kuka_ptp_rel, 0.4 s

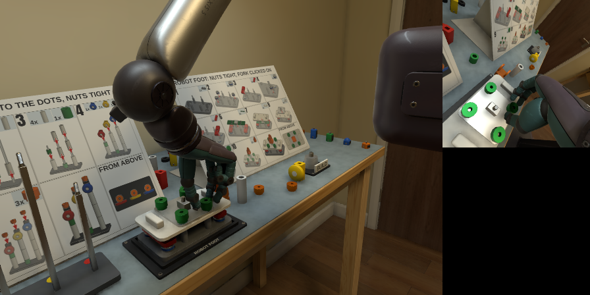R joints 5 74 45 106 92 -80 -7, 430 101 77, 0 0 -100, 17 -98 0, 23, tips 20 27 124, 24 67 125, 4 64 124, -10 43 57, -22 42 52. Torso joints 875. Base. Camera 53 396 329, 71 -63 -31, -68 -73 -6

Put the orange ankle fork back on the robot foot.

PTP_REL {A1 0.65, A2 -0.77, A3 0.90, A4 0.69, A5 0.33, A6 -0.67, A7 -0.26}
GRIP(29.5)
SET_thumb({thumb_x -1.7, thumb_y -0.2, thumb_z 0.4})
SET_index({index_x -0.1, index_y -1.4, index_z 0.9})
SET_middle({middle_x 1.2, middle_y 0.5, middle_z 0.9})
SET_ring({ring_x 0.0, ring_y 0.0, ring_z 6.3})
SET_little({little_x 0.8, little_y -2.0, little_z 5.1})
